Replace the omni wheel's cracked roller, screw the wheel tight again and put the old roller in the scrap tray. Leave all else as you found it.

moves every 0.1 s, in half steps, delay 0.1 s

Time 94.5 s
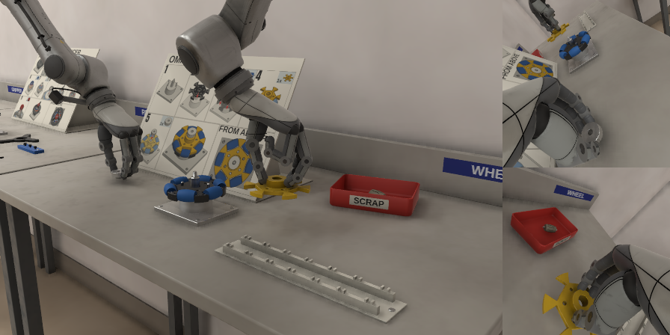C516 R510552446500600501598500482027t515529634i526573636m506572635r489545562e508455382 L431572509500600500416500555021t515469634i525430635m507434634r489454560e356453532

R391478547497502500500t502524492i498487496m500489496r500502499 Lt497468487m500507497
R389488548497504500500t503531489i497484495m500486494 Lt497467487
R392492545t504535486i497482494m500484493 Lt497467487
R411500537t504537485i497481494m499483493 Lt497468487i497523491m500508497
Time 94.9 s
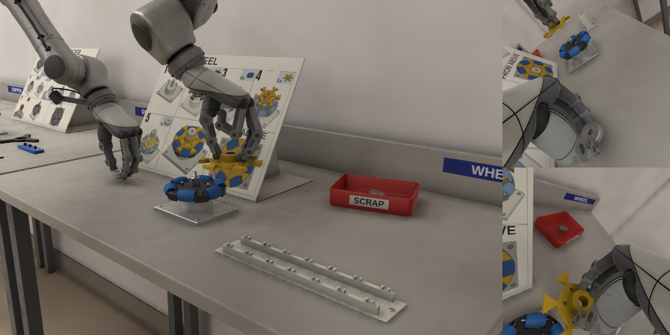C516 R488548457500600499598500480027t515529634i526573635m507572635r489547560e497455398 L431572509500600500416500555021t515469634i525430635m507434634r489454560e356453532

R440518522502500501500t504537485 Lt497468488m500507497
R473524509t504537485i497480493 Lt497469488i498522491
R492516501t503536486i498481494 Lt496470489i498522492m500506498
Rt503534487m500484494 Lt496470489
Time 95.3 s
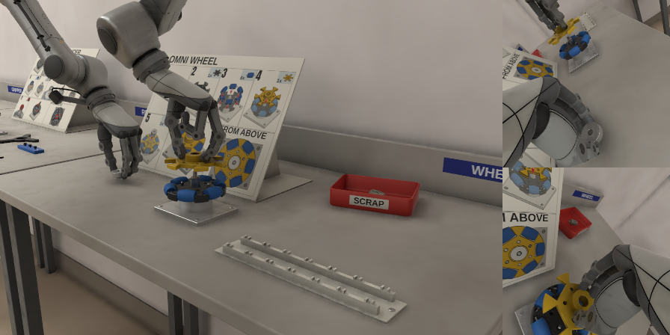C516 R477551461500600500598500480026t515530634i525573635m506572635r489547560e492459403 L431572509500600500416500555021t515469634i526430635m507434634r489454560e356453532

Rt503533487i498482494m500485494 Lt496471489i496521492
Rt502531489i497484495m501486495 Lt496472490i496520492m500505498
R497498498501500498500t502529490i497485495m501487495 Lt496474491
R497504498502498497500t502528490 Lt496474491i497520493
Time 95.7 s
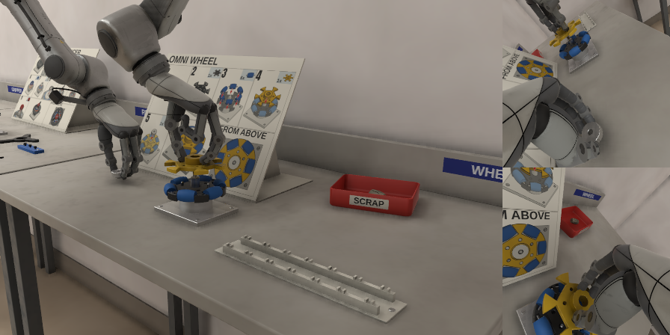C516 R477551462500600500598500480027t515530634i526573635m507572635r489547560e492459403 L431572509500600500416500555021t515469634i525430635m507434634r489454560e356453532

R495512496t502528491i498485496m499487495 Lt496474491
R497522498t502528491 Lt496473490
R498526496t502529490 Lt495473490i497520492
R500526497t502528490 Lt496472490i497521492m500506498
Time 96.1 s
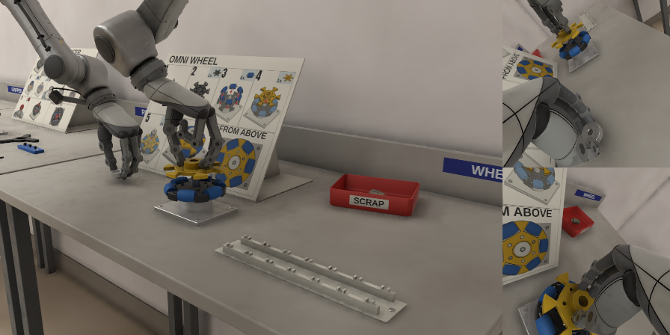C516 R477555462501600501598499480027t515529634i526573636m506572635r489547560e491462404 L431572509500600500416500555021t515469634i525429635m507434634r489454560e356453532

R500522497t502527490m500488495 Lt496470488i497522491m500507497
R498518496t502528490m500487495 Lt496468488
R498512496t501516496i499491498m500493498 Lt496469488
R500506497t500501500i500499500m500499500 Lt496469488i496522491
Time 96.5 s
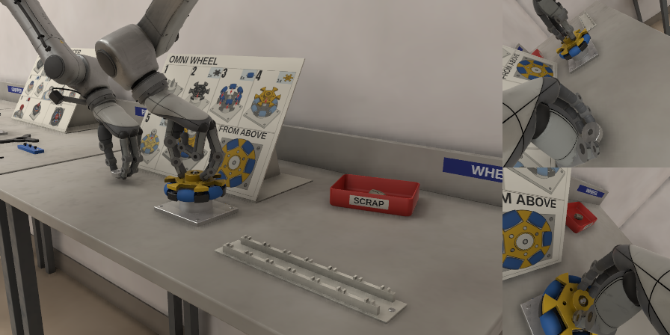C516 R477559461501600501598499481027t515530634i526573636m506572635r489547560e491465405 L431572509500600500416500555021t515469634i526430635m507434634r489454560e356453532

R498502499t500499500i500501500m499500500 Lt496469488
Rm500501500 Lt496469489
Rt500500499i500501500 Lt496469489
Rm500501500 Lt496469489
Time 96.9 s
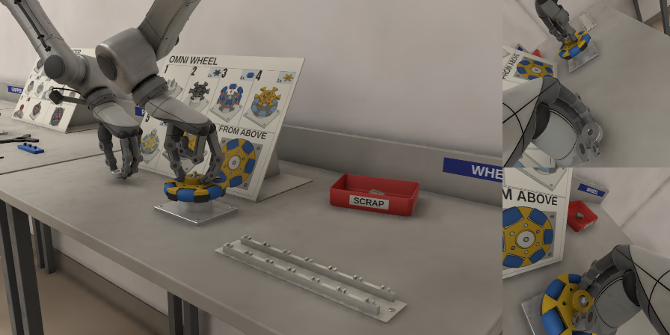C516 R477560462501600501598499480031t515527634i526575636m506574636r489547560e490465405 L431572509500600500416500555021t515469634i525430635m507434634r489454560e356453532

Rt499496500i500504500m500504500 Lt496469489i498521492m500506498
Rt499495500i499505499m500505499r500498505 Lt496470489
Rt499496500i499503499 Lt495470489m500505498
R500486497t500499500i499500500m501500500r500499506 Lt495472489i496520492m500505498
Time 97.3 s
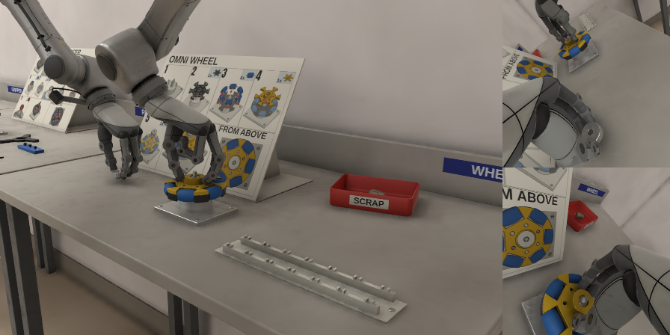C516 R477560462501600501598499481039t514524634i526579635m506578635r489545563e490465405 L431572509500600500416500555021t515469634i527430635m507434634r489454560e356453532

R500462497r500499506 Lt495473490m500504498
R504438485499498502500r500499505 Lt495473491i496519493
R511422460499494502500i500499500 Lt496471489i496520492m500505498
R520426432499490502500r500500502 L507494488t496469488i496521492m500507498
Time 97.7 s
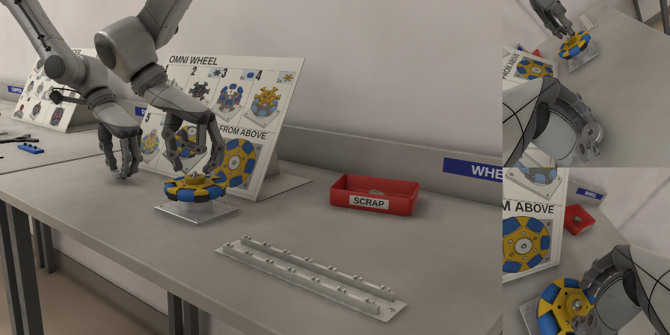C516 R478552460500600500598500482039t514523634i525578636m507578635r489544570e494456401 L431572509500600500416500555021t515469634i526430635m507434634r489454560e356453532

R530452402499484502500r500500501 L521486473t496468488i497522492
R538474383499482502500 L539478457t497467487i497523491m500508497
R539484374497482500500 L556470440t496467487
R538484375497482500500 L571462428t496469488i496521491m499506497
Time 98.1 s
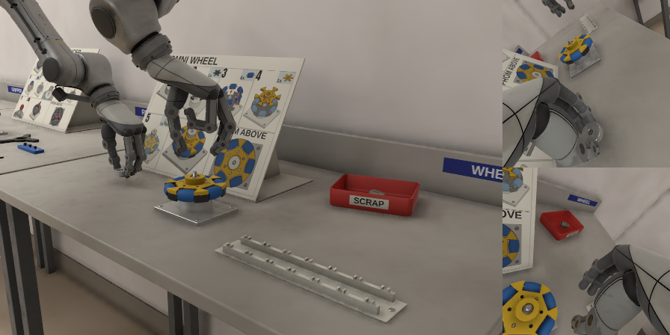C516 R484542440500600501600500493038t514523634i525578636m507578635r489544571e506445383 L436569504499600500416500555021t515469634i527430635m508434634r489454560e356458533

R538484375498480499500 L577458426t496471489i496521492m499506498
R538484375498480499500 L579456424t496471490m500505498
R538484375497482500500 L580456423t496471489
R537484377497482500500 L578454421t496471489e577528509
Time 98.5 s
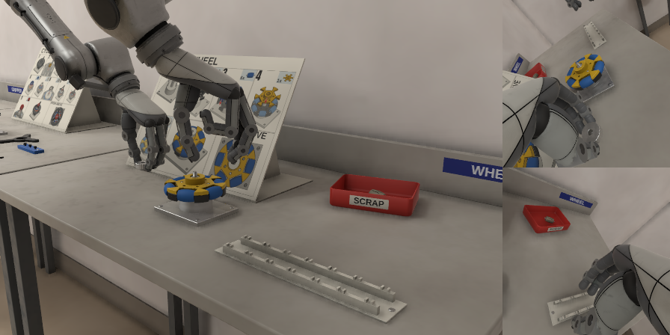C516 R492539414500600501600500508038t514523634i525578636m507578635r489544571e514437358 L452560488499600500416500555021t515469634i526430635m507434634r489454560e367465536

R537486380499482502500 L578454421t496472490i496520492
R532486393499484502500 L580454423t495472490
R522488419500488500500e495476398 L579454424t496472490
R513494450498492499500 L568468431501490498500t496471489
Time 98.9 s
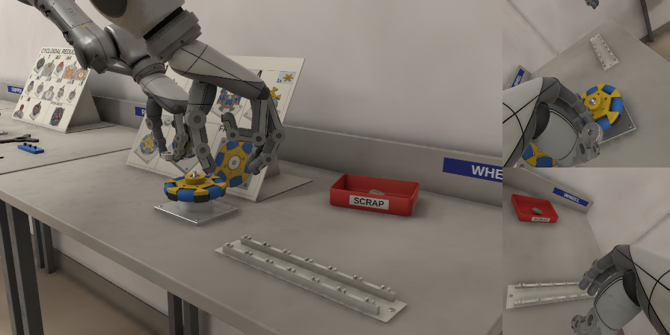C516 R499536391499600501598500520038t514523634i525578636m507578635r489544571e515432331 L469551472500600500416500555021t515469634i525430635m508434634r489454560e385470536

R506496476 L551490451501470498500t496470489i498521492m500506498
L530506470498458499500t496470489
R497498500 L513512487500460497500t496470489
L501512496500472497500t496471489
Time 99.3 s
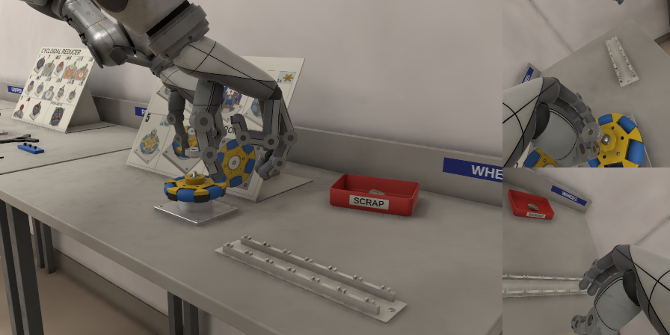C516 R500536386500600500598500522038t514523634i525578636m507578635r489544571e514431327 L479549463499600499407500536021t515469634i527430635m508434635r489454560e395481534

L497508498501486498500t495472490
Lt495473491i495519493m499505498
Lt495473491
Lt496474491i496519493
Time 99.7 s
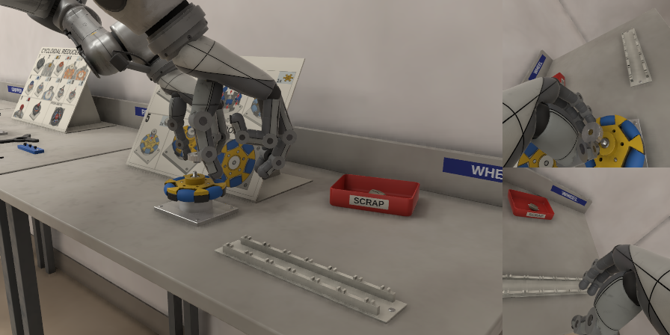C516 R500536387500600500598500522038t514523634i525578636m507578635r489544571e514431327 L479551463500600500404500527021t515469634i526430635m507434635r489454560e395484534

Lt496472490
Lt496470489i498521492m500506497
L496498502t496468488i497522492m500507497
Lt497468487
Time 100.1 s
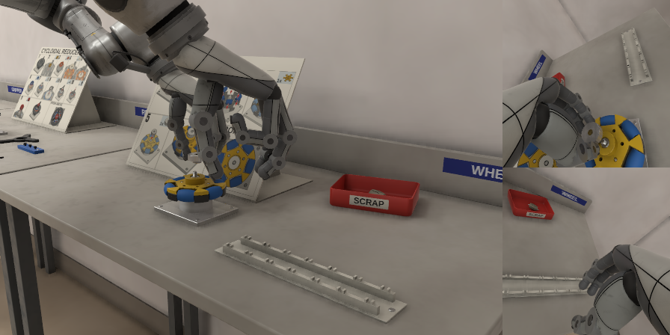C516 R500536387500600500598500522038t514523634i525578636m507578635r489544571e514431327 L479551463500600500404500527021t515469634i526430635m507434634r489454560e394484534

Lt497468487i496522491
Lt496468488
Lt496468488
L498500499t496469488
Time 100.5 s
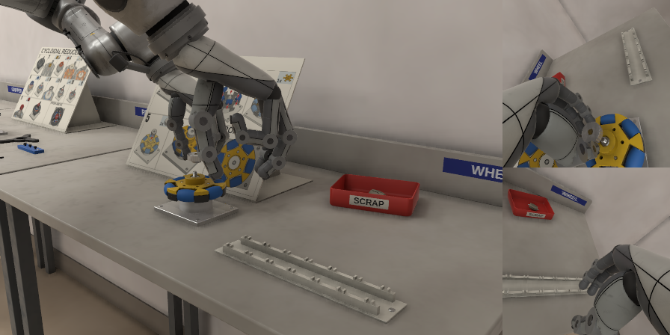C516 R500536387500600500598500522038t514523634i525578636m507578635r489544571e514431327 L479551463500600500404500527021t515469634i526430635m507434634r489454560e394484534

L495506496t496470489i496521492
L492512494t496471489m500506498
L494516495t495472490m500505498
L497516498t495472490
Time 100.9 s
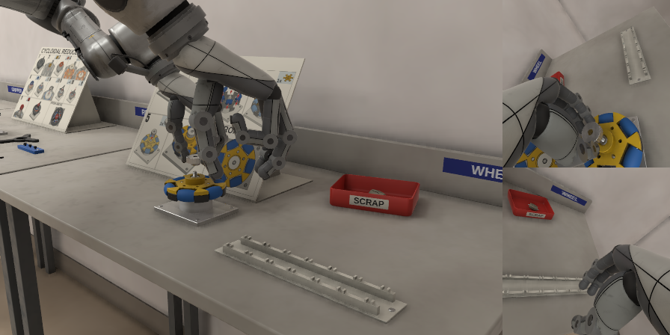C516 R500536387500600500598500522038t514523634i525578636m507578635r489544571e514431327 L478553463500600500404500527021t515469634i525430635m507434634r489454560e394486534

L498516499t495472490i497520492
L498512499t495473490e504506498
L498506499t495473490e506498499
L497502498500500500500t495471490i497522492m500506498
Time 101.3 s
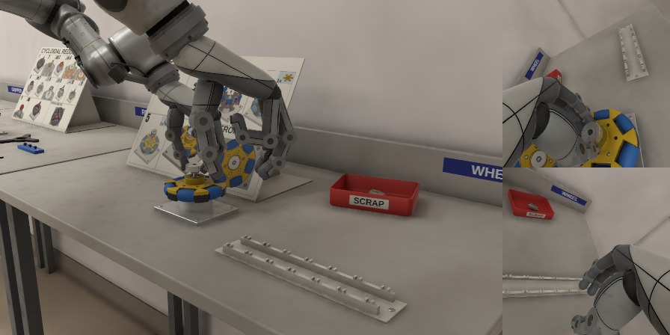C516 R500536387500600500598500522038t514523634i525578636m507578635r489544571e514431327 L478556463500600500404500527021t515469634i525429635m507434634r489454560e394487533

Lt496467487i497523491m500508497
Lt497465486i497524490m500509496
L498500499500504500500t497466487i497524491
L500500497500526500500t496467487m500508497
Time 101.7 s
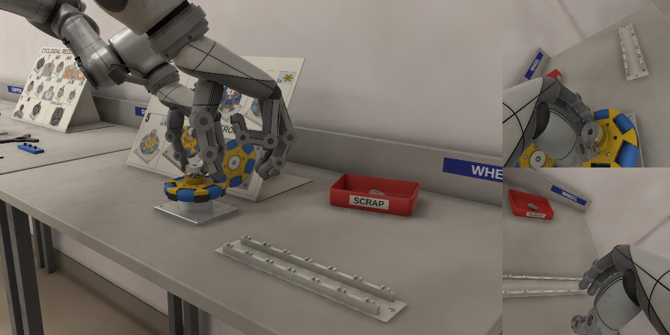C516 R500536387500600500598500522038t514523634i525578636m507578635r489544571e514431327 L478556463500600500404500528021t515469634i526430635m507434634r489454560e394487533

L500500497500552500500t496467487i496523491
L498500496500568503500t496468487i496522491m500507497
L499500494500576503500t496469488
L499502494499578502500t496469488
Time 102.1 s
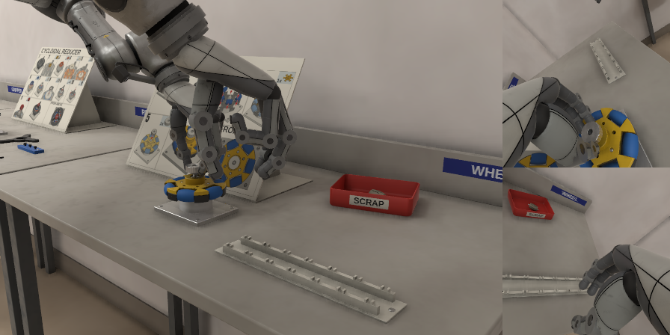C516 R500536387500600500598500522038t514523634i525578636m507578635r489544571e514431327 L478556462500600501426499567021t515469634i525430634m507434634r489454560e399473534

L500500497500572500500t496467487i497523491
L500500500500564500500t497466487e571432474
L500500497502562501500t497466486m499508497
L498500496502572501500t496467487
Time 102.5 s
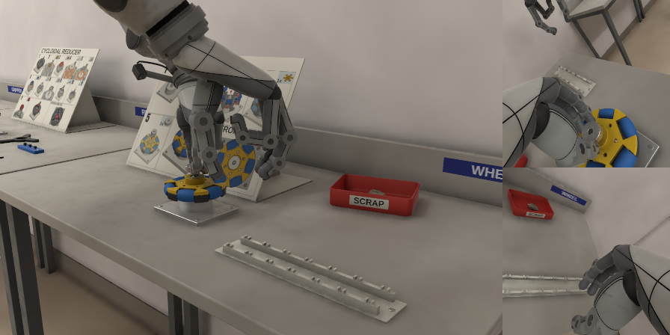C516 R500536386500600500598500522038t514523634i525578636m507578635r489544571e514430328 L479556462501600500466500594021t515469634i527430634m508434634r489454560e412459529

L498500496502592501500t496468488m499507498
L498500493500608503500t496469488e574548469
L498500493500616503500t496469488
L498500493500616503500t496470489i496522492e593532451
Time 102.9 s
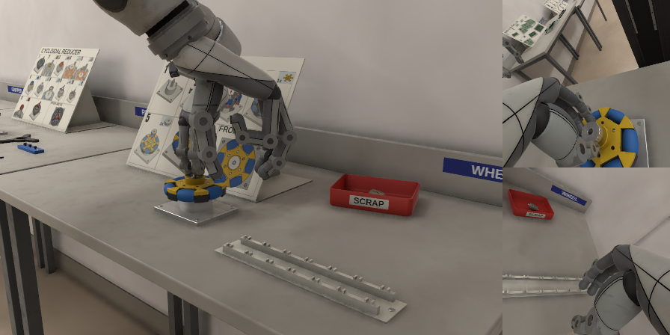C516 R500536387500600500598500522038t514523634i525578636m507578635r489544571e514431328 L479556461501600500536500593021t515469634i527430634m507434634r489454560e425467524

L495500494502616501500t495471490m500506498
L494500495504616501500t495472490i496521492m500505498e586512438
L494500495504616501500t495473490i495520492e578508439
L495500496504616501500t495473491i496519493m500504499e568502444
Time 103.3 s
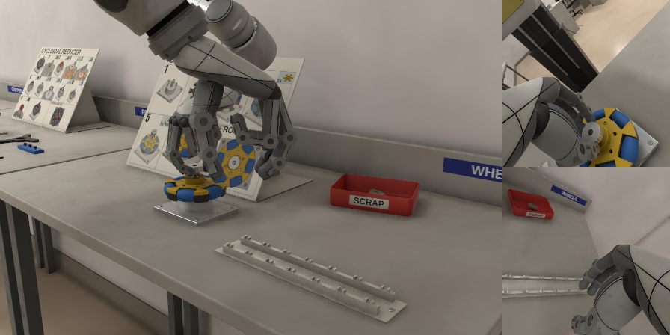C516 R500536386500600500598500522038t514523634i525578636m507578635r489544571e514431328 L478556460501600499593500536021t515470634i526430634m507434634r489454560e440469513

L494500498503616500500t495473491m500503499
L494500498503610500500t496471489i497520492m500505498
L496500499503592500500t496471490m500505498e530498470
L496500499503568500500t497482495i497512496m500503499
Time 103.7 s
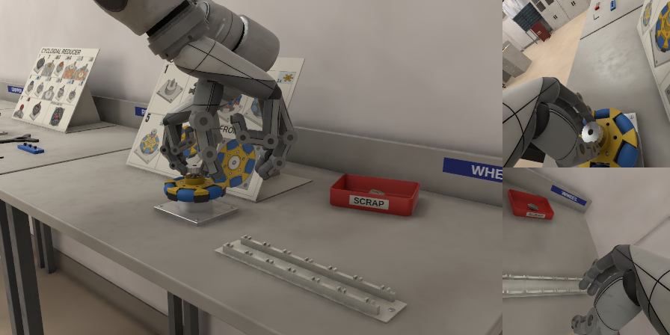C516 R500536386500600500598500522038t514523634i525578636m507578635r489544571e514431328 L477556460500600499592500462021t515469634i526430634m507434634r489454560e448469505

L498500499503538500500t499497500i500502500m500501500
L498500499503506500500t500501500i501500500m500499500
L501500498501468498500
L503500502501436498500t500501500i500499500m500499500
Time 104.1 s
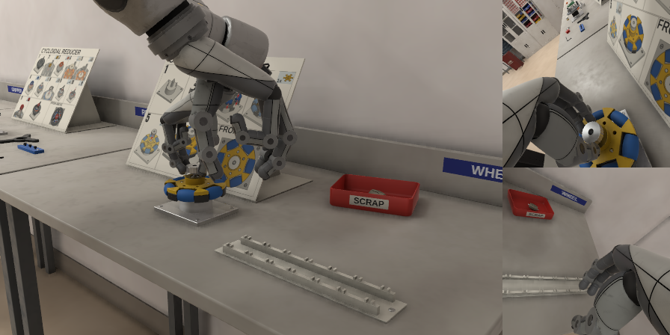C516 R500536386500600500598500522038t514523634i525578636m507578635r489544571e514431328 L477556460500600500590500455025t515471634i528428635m507433635r489454560e449469505

L502500504501408498500t500501500m500499500e476510524
L502500504500392500500t499504500i499497500m500496500
L501498506500386500500t499506499i499493500m500491500r500502505e453504545
L498498506500384500500t499504499m500490500r500503507
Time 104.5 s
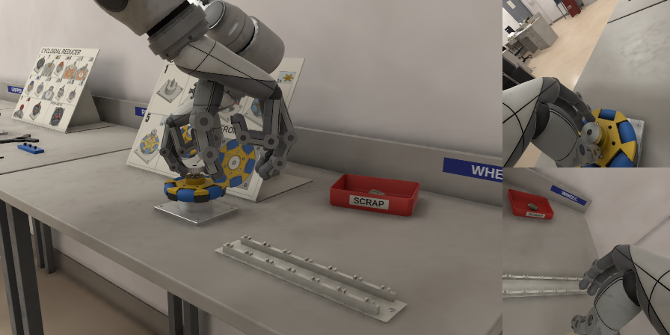C516 R500536386500600500598500522038t514523634i525578636m507578635r489544571e514431328 L478557461500600500597500526033t514475634i527425635m507428635r489454561e442470511

L498498503498384499500t500501500i499497501m500495501r500502508e430498555
L498498503498384499500i499501500r500501506
L499498502498384499500r500500504e418484550
L497498500498384499500t500499500
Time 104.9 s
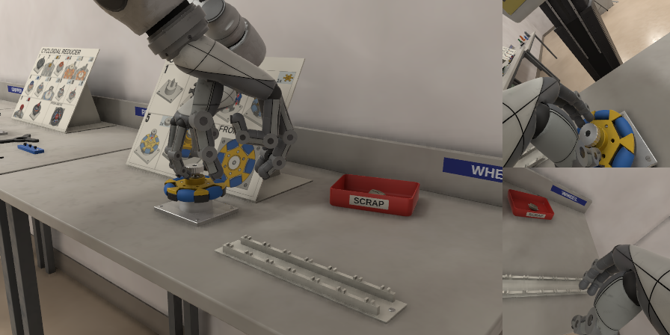C516 R500536386500600500598500522038t514523634i525578636m507578635r489544571e514431327 L478557461499600501546500589038t514476634i525422635m507422636r489457570e427467523

L499498502500384497500r500500501
L497498500500392497500r500500501e434462527
L496496499500416497500
L497496498498436496500e476454504
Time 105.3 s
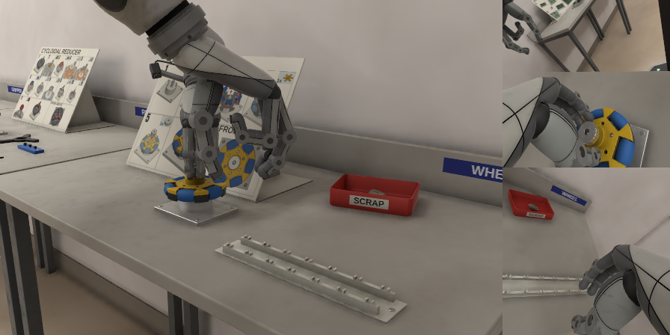C516 R500536387500600500598500522038t514523634i525578636m507578635r489544571e514431327 L478557462499600501473498596037t514476634i525423635m507423636r489457571e414459529

L498498496497444498500e478484506
L496498495498444499500e450540522
L495500494498438499500
L494498498500428497500
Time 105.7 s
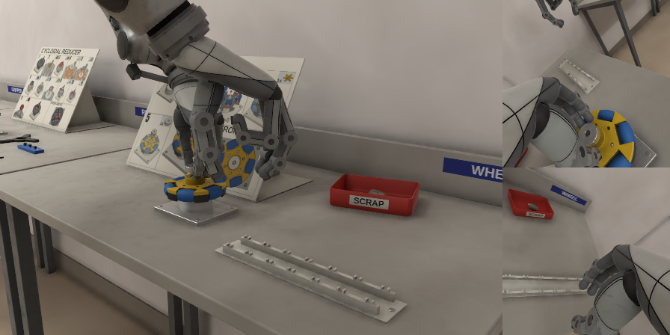C516 R500536386500600500598500522038t514523634i525578636m507578635r489544571e514431327 L478557461498600500436499577037t514476634i525423635m507423636r489457571e405465532

L496498499501424496500t500498500i500501500m500503499
L500498497501426496500t501495500i500504500m500506499
L502496497501434496500i500508500
L502496497501456496500t501496500i500503500m500504500
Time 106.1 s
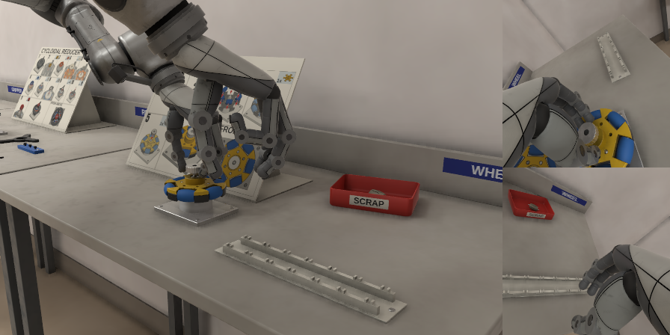C516 R500536387500600500598500522038t514523634i525578636m507578635r489544571e514431327 L477557462499600499407499536029t515472634i525427635m507427635r489457571e395484534

L500498497502480497500t501496500i500504500m500499500
Lt500499500i500499500m499500500
L498498499t502478493i499510497m499510496r500500498
Lt505460482i497520493m499520491r500500497
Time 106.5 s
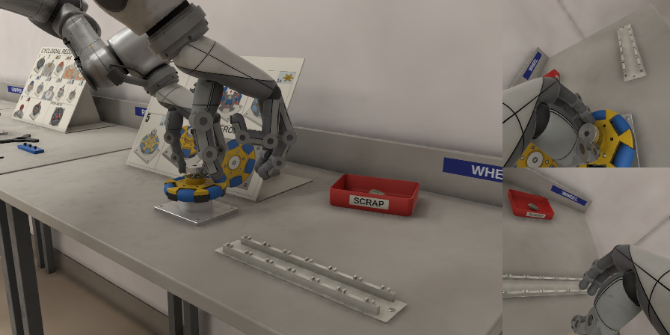C516 R500536387500600500598500522038t514523634i525578636m507578635r489544571e514431328 L477557462500600500404500527025t515470634i525429635m506429635r489457571e395487533

Lt505456479i497522492m499521491r500500497
L500496497500506500500t506454475i497524490m499522489r500500497
L501496498500530500500t506452474i497525490m499523489r500500497
L500498497500556500500t506453474r500500497
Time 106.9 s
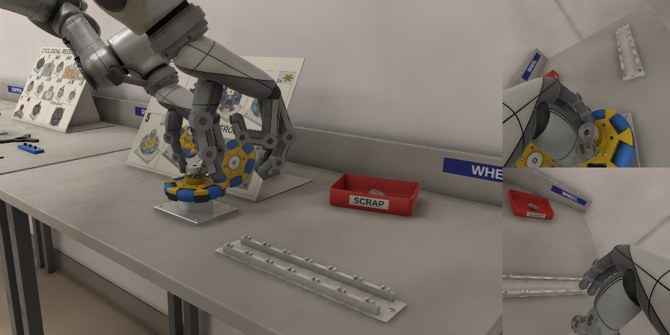C516 R500536387500600500598500522038t514523634i525578636m507578635r489544571e514431328 L477557462499600500407499536021t516468633i527431634m505431634r489457567e395485534

L501498496500574500500t506454475m501521490r500500497e534412501
L501498496500580500500t505458478i494522492m502519491r500499497
L501498496497578500500t504462482i495519493m502517492r500499497
L501498496499568502500t503466485i495516494m500515494
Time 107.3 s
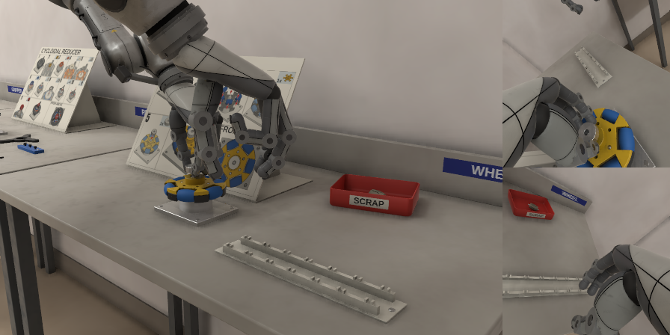C516 R500536387500600500598500522038t514523634i525578636m507578635r489544571e514431328 L477557462500600500439500579021t516468633i526431635m506431634r489456563e405464532

L501498498500556500500t503468487i497515495m500513495r500499498e573426468
L501498498503552500500t502469487e539496485
L501498496502558501500t502470488m500513495r500499499e522544497
L500498497500580503500t502468487i496516494m501514494r500498499
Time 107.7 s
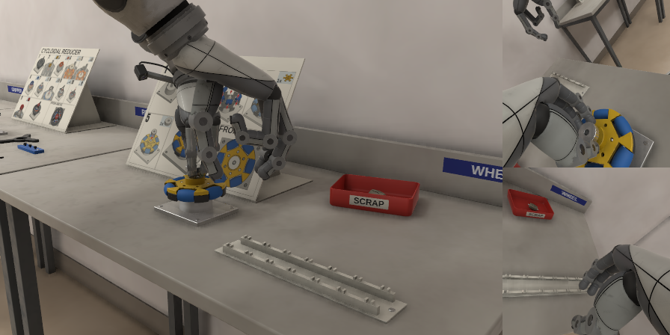C516 R500536386500600500598500522038t514523634i525578636m507578635r489544571e514431327 L477557462500600501474499597022t516468633i527430635m506430634r489455561e413459528

L501498496499602502500t503465485i496518493m500515493
L499498494499614502500t503465485i496519493m500517493e581544464
L499496494500618500500t504462482i497520492m500518492
L499496494502618501500t504460481i497521492m500519492
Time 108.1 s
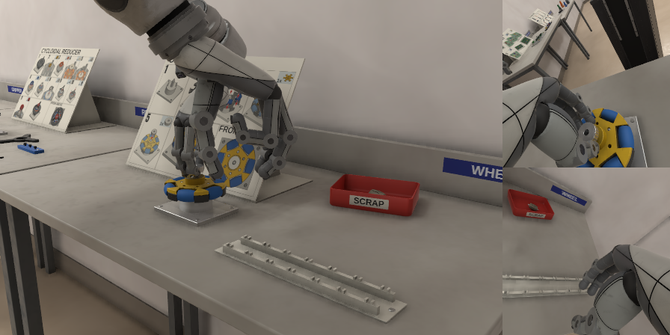C516 R500536387500600500598500522038t514523634i525578636m507578635r489544571e514430328 L478557462501600500549500587022t516468633i526430635m506430634r489453560e427468523

L499498494502616501500t504460481e590514438
L496498495502616501500t504460481m500518492
L496496495502618501500t504461482e575496439
L498496496504618501500t503462482i495520493m501517492e569488440
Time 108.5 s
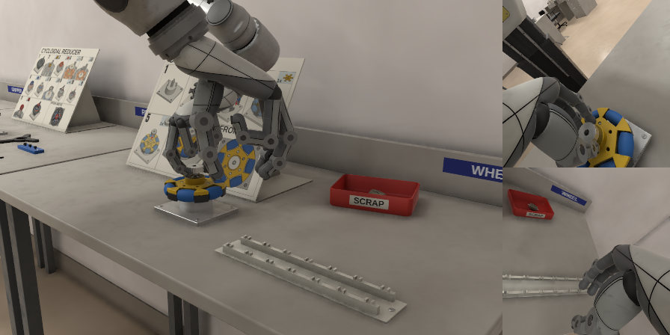C516 R500536386500600500598500522038t514523634i525578636m507578635r489544571e514430328 L478557462501600499598500522021t516468633i527431634m506431634r489453560e442469512

L497498498504614501500t503462483i495519493m500516493
L497496498503598500500t503463484e534494466
L497496498502576501500t502471489i497515495m500512495
L497498498502546501500t500490498i500505499m501504499
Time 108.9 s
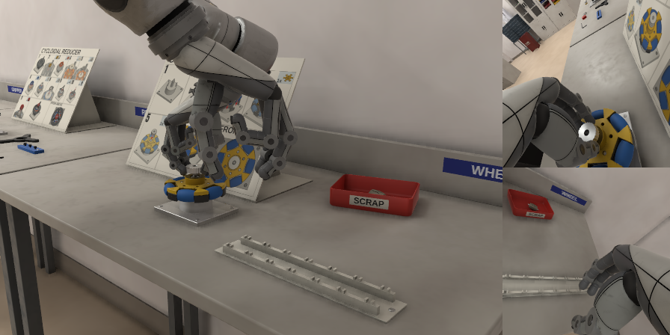C516 R500536386500600500598500522038t514523634i525578636m507578635r489544571e514430328 L478557462500600500589500454022t516468633i526430635m505430634r489453560e449467504

L497498498500516500500t500501500i501500500m501500500
L496496499501480498500m501500500
L497498500501446498500i499499500m500499500e494504508
L498498499500418500500t500500499
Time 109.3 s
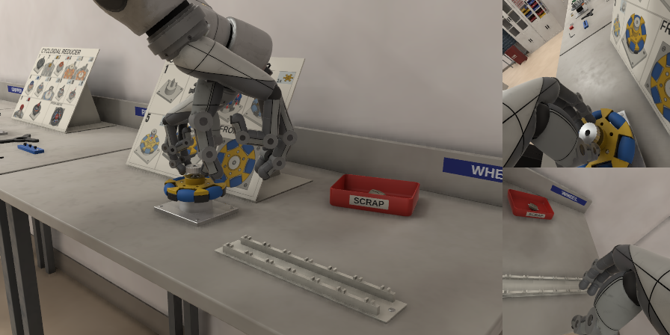C516 R500536386500600500598500522038t514523634i525578636m507578635r489544571e514430328 L478557461500600500593500464026t515471634i527429635m506429635r489453560e449467505

L498498499500400500500t500501499i500497499m500497499e474508528
L497498500500392500500t499506500i500494500m500494500r500502503
L499498502498390499500i500493500r500503507e449506547
L498498503497390500500t499504501i499497501m500497501r500503507e442498549
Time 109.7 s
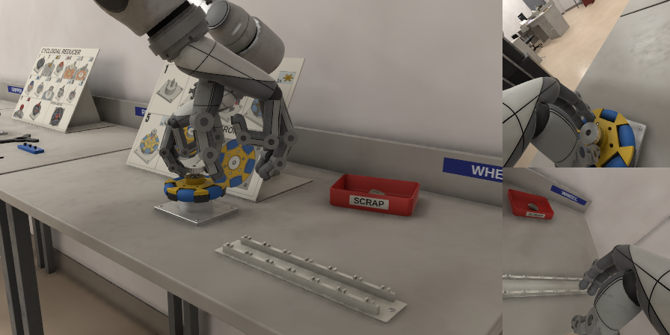C516 R500536386500600500598500522038t514523634i525578636m507578635r489544571e514430327 L478557461500600501593499537037t514476633i526422635m506423635r489455563e441468512

L497498500497390500500t500500501m501500500r500501506
Re500502500 L497498500498392499500i500502500r500500504e425492551
L497500500500392497500i500501500r500500503
L497498500500390497500e421478543
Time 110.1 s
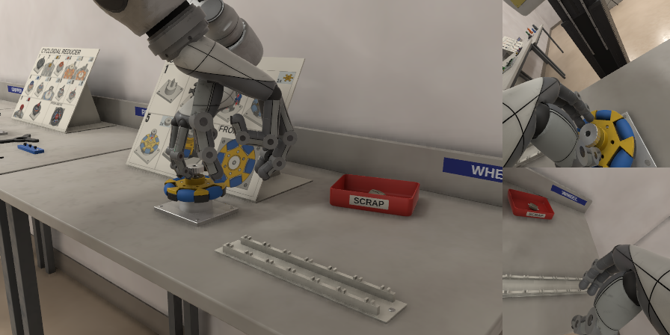C516 R500536386500600500598500522038t514523634i525578636m507578635r489544571e514430328 L478557461499600502540499592037t514476634i526423635m507423635r489456570e426466523

L497498500497394498500r500500501e429466533
L497496500497412498500
L498498499500432497500
L500498497500442497500
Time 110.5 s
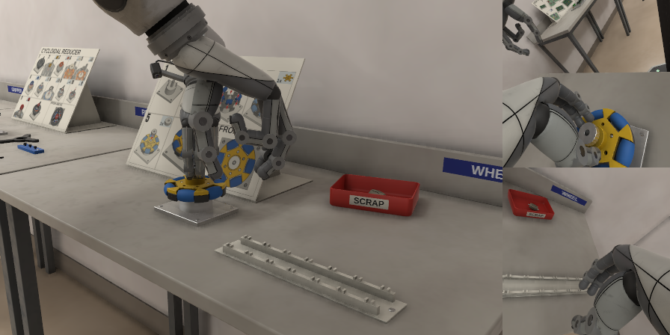C516 R500536387500600500598500522038t514523634i525578636m507578635r489544571e514430328 L478557462499600501476499597037t514476634i526423636m507423635r489456571e415458528

L498498499500444497500
L495498496500448497500e462514516
L493498492497452498500
L494500495498452496500
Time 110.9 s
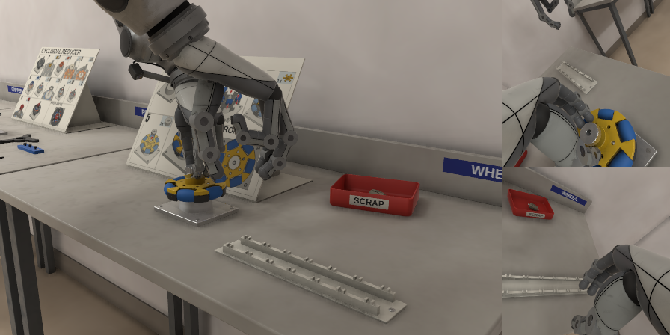C516 R500536386500600500598500522038t514523634i525578636m507578635r489544571e514430328 L478557461498600500442499581037t514476634i526423636m507423635r489456571e408460531

L496500499500452497500t500499500i500501500
L498500499501446498500t501495500i500504500m500503501
L500498497501438498500t501494500i500505500m500507501
L500498497501448496500t501495500i500505500m500505500
